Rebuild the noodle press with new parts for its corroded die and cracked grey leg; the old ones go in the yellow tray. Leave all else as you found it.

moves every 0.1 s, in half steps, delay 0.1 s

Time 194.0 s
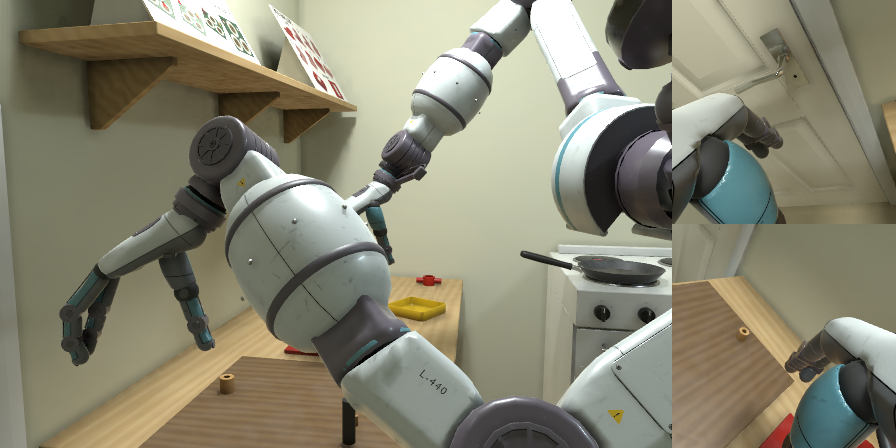C507 R510555543500600500401500483119t521487652i530630654m506630654e609415558 L440557415500600500599500517119t521513652i530370654m506370654e535566353

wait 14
R516494511499502502500
R531488522501506503500
R537488523501506503500
R532490520501504503500
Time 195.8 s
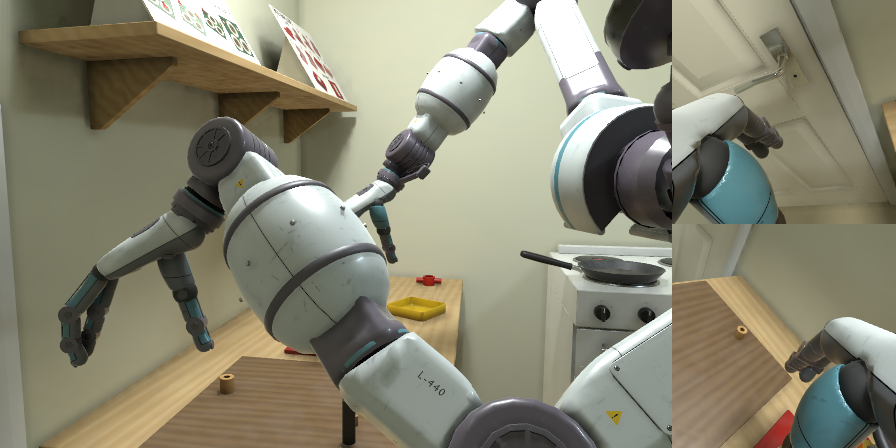C507 R513554545499600500401499485119t521487652i530630654m506630654e614415558 L440558415500600500599500517119t521513652i530370654m506370654e535566353

R526492518499504502500e543504505
R524492519499504502500e541504504
R525492517500504500500e544506503
R537488528499506502500e566514509
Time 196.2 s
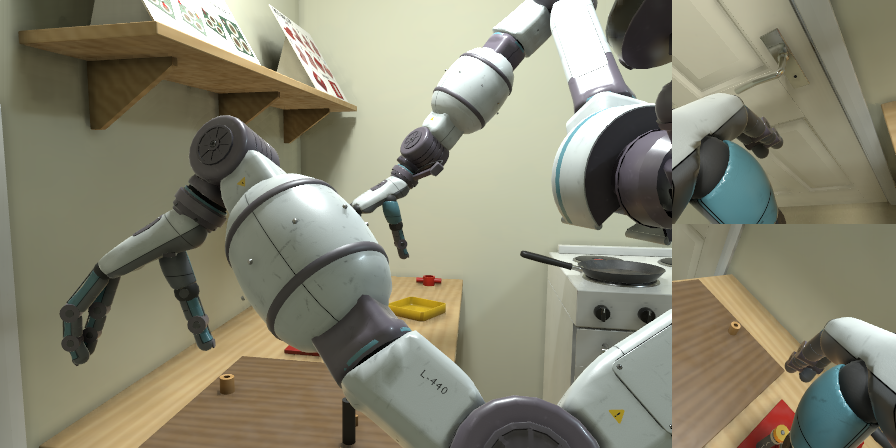C507 R520552550496600499401496488119t521487652i530630654m506630654e625416559 L440557415500600500599500517119t521513652i530370654m506370654e535566353

R554478545499508504500e615532521
R558478550499510504500e623538522
R549486541e597534518
Re556520510
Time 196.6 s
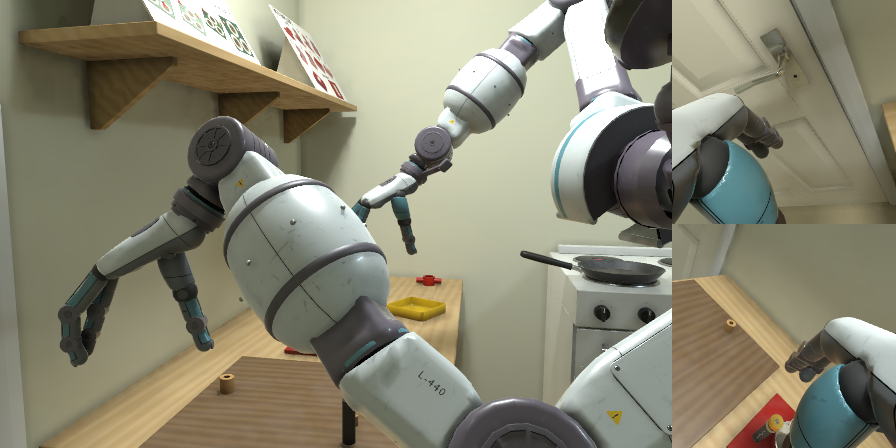C507 R525550553495600498401495491119t521487652i530630654m506630654e636419561 L440558415500600500599500517119t521513652i530370654m506370654e535566353

hold
hold
hold
hold
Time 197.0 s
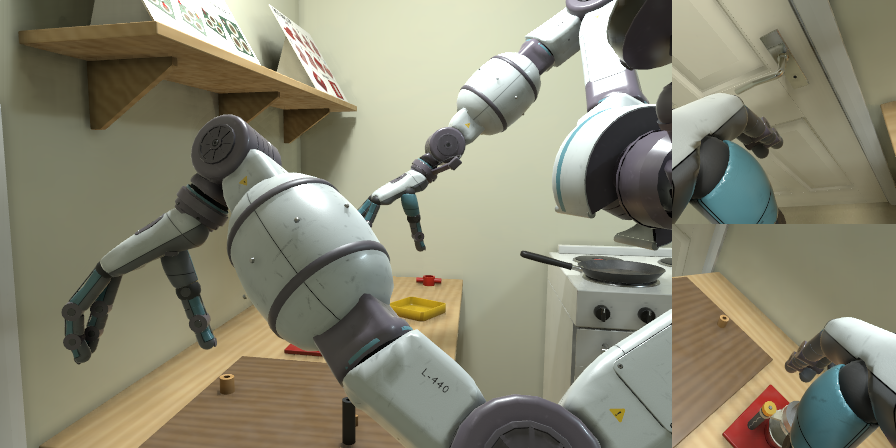C507 R529549557494600499400494493119t521486652i530630654m506630654e643422562 L440558415500600500599500517119t521513652i530370654m506370654e535566353

hold
hold
R503498502
hold
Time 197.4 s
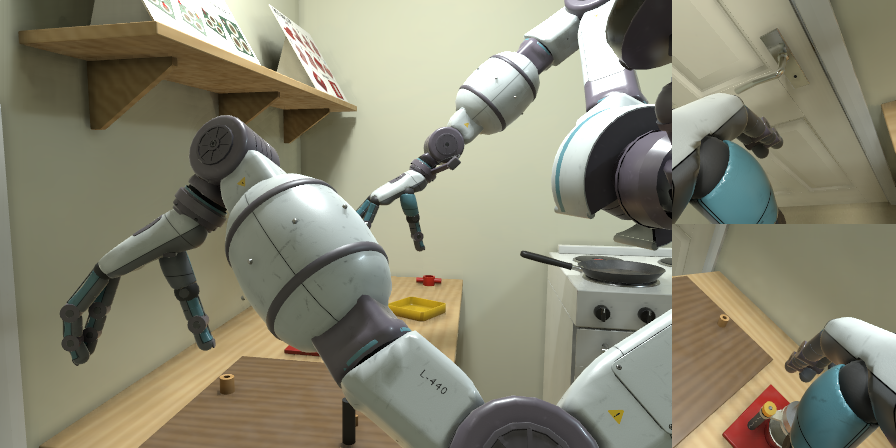C507 R529549557494600499400494493119t521486652i530630654m506630654e643422562 L440557415500600500599500517119t521513652i530370654m506370654e535566353

hold
hold
hold
R505496521499504502500
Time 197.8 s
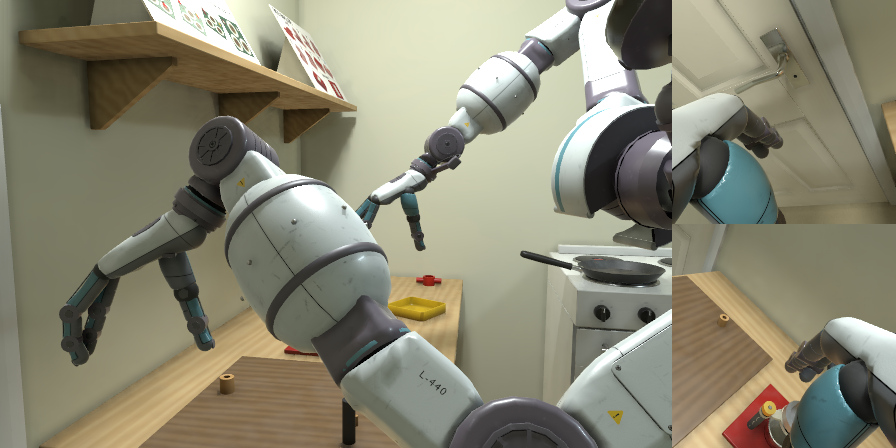C507 R529549557494600499400494493119t521486652i530630654m506630654e644422562 L440557415500600500599500517119t521513652i530370654m506370654e535566353

R508490544499508504500
R512484567500512507500
R513480580502514508500
R515478588502516508500e557534512
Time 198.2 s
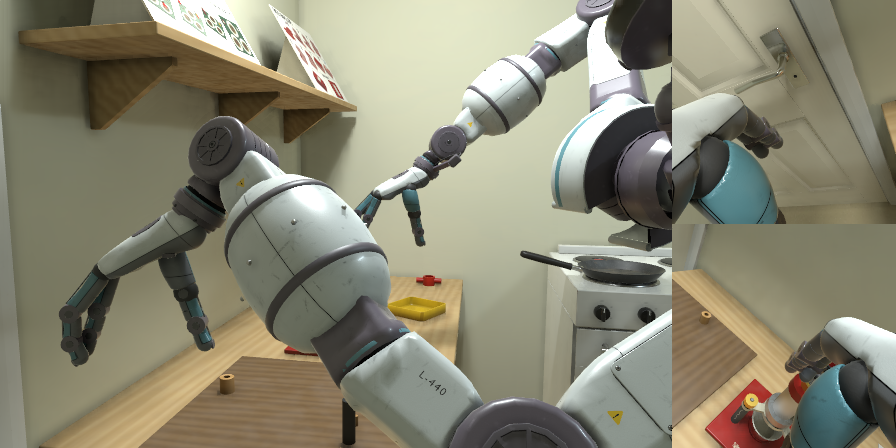C507 R531546570489599499401489501119t521486652i530630654m506630654e654427565 L440557415500600500599500517119t521513652i530370654m506370654e535566353

R514478590502516508500e557538512
R515478591503516507500e550536508
R515476591503516507500e544530503
R515474591502516508500e537524503
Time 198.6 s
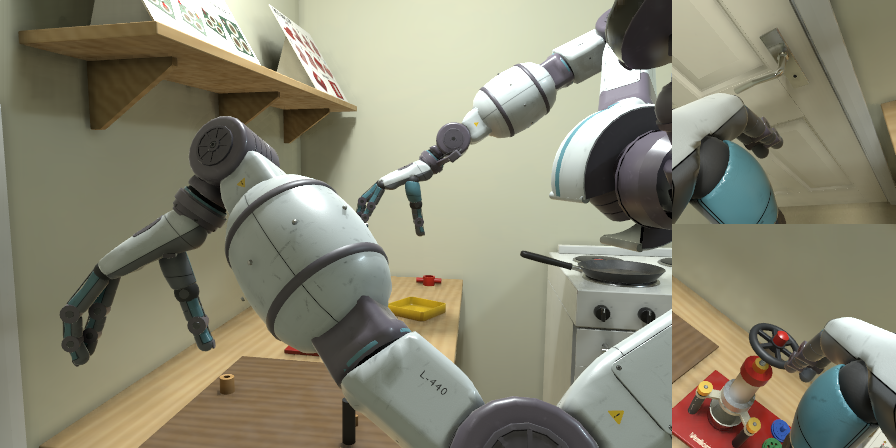C507 R534541589484599501402484512119t521486652i530630654m506630654e666436567 L440558415500600500599500517119t521513652i530370654m506370654e535566353

R514476590502518508500e528518502
R515478588503518507500e522516500
R514478585504516508500
R514480578504516508500
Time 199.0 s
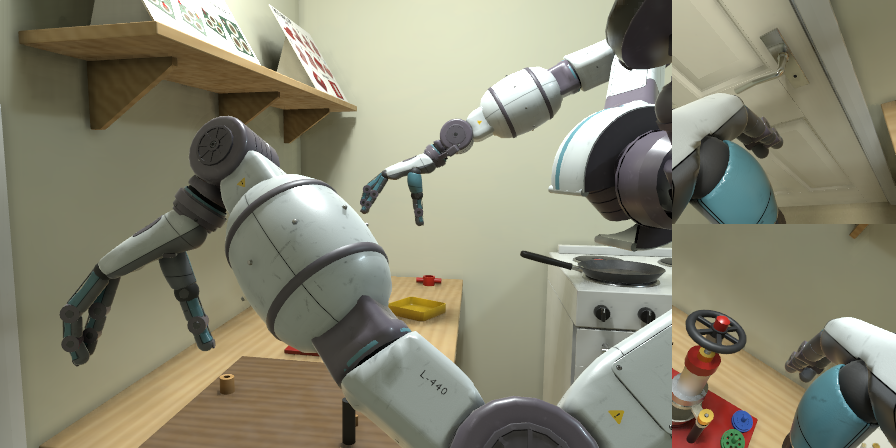C507 R537536608478598504405478524119t521486652i530630654m506630654e672442569 L440558415500600500599500517119t521513652i530370654m506370654e535566353

R511484566503514507500
R507488546502510504500
R506492531502506501500
R504496515502504501500
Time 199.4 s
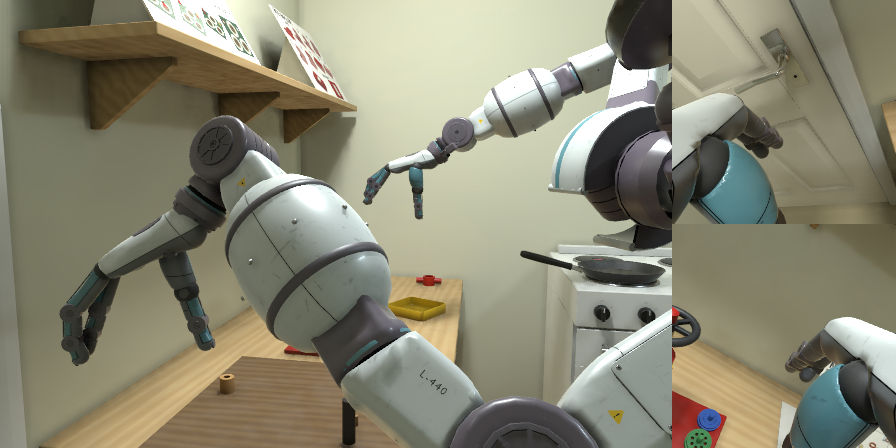C507 R538533619475597507408474531119t521486652i530630654m506630654e672442569 L440557415500600500599500517119t521513652i530370654m506370654e535566353

hold
hold
hold
hold
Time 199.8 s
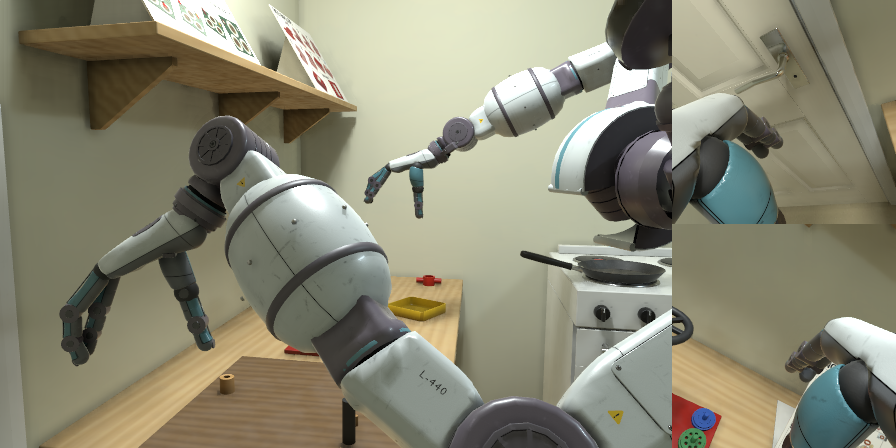C507 R539533619475597508409474532119t521486652i530630654m506630654e672442568 L440557415500600500599500517119t521513652i530370654m506370654e535566353

hold
R497500498
hold
R497500498
hold
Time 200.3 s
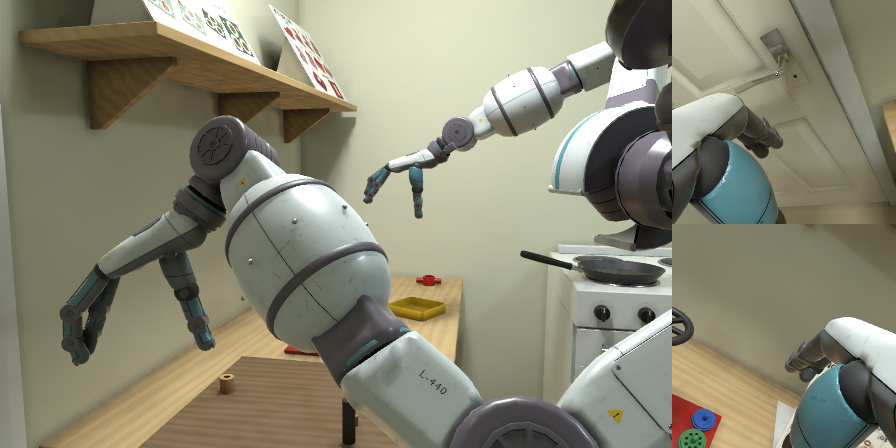C507 R538533619475597508409474532119t521486652i530630654m506630654e671441568 L440557415500600500599500517119t521513652i530370654m506370654e535566353

hold
R504506519
R508510542e506528519
R511516566502500501500e503536527
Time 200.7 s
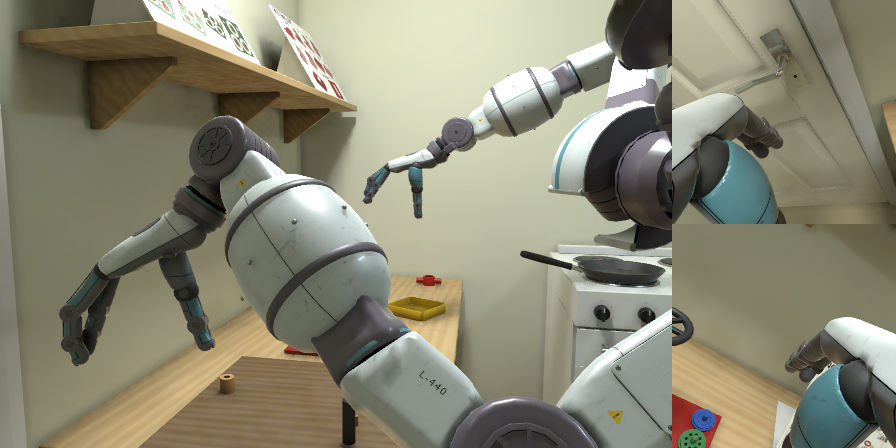C507 R538533620475597508409474532119t521486652i530630654m506630654e672442569 L440557415500600500599500517119t521513652i530370654m506370654e535566353

R513520580e500540532
R513520587501500503500e499546533
R513520587
R512520586502500504500
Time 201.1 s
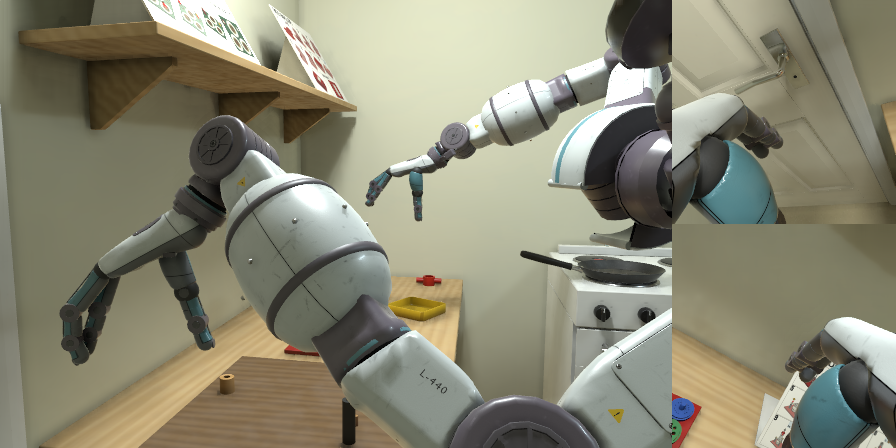C507 R541537638474596508409472531119t521486652i530630654m506630654e672455577 L440557415500600500599500517119t521513652i530370654m506370654e535566353

R513520584
R514520585503502502500
R516518586e496564531
R516518586
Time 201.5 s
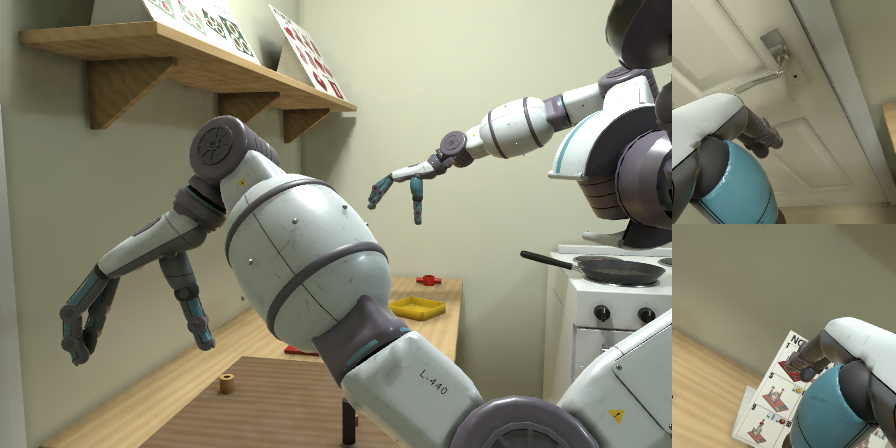C507 R544542657472595509410470531119t521486652i530630654m506630654e673470585 L440557415500600500599500517119t521513652i530370654m506370654e535566353

R515516588502500501500
R514518590503500502500
R512520588503502502500e477564530
R512520588
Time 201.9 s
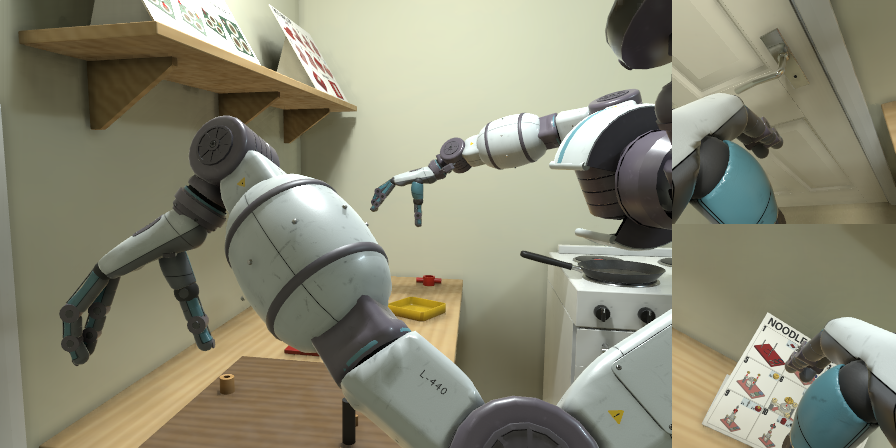C507 R547545675470595510410469530119t521486652i530630654m506630654e669484591 L440557415500600500599500517119t521513652i530370654m506370654e535566353

R512518588502502501500
R512518586502500504500
R513518584
R511518576
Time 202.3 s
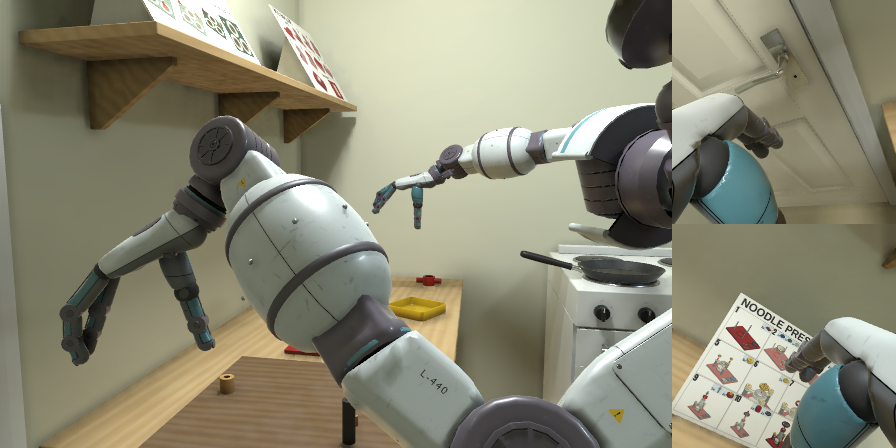C507 R549549694468594510411467530119t521486652i530630654m506630654e659496598 L440557415500600500599500517119t521513652i530370654m506370654e535566353

R509514564503502499500e453536519
R507510546
R506506531502502501500
R503504514
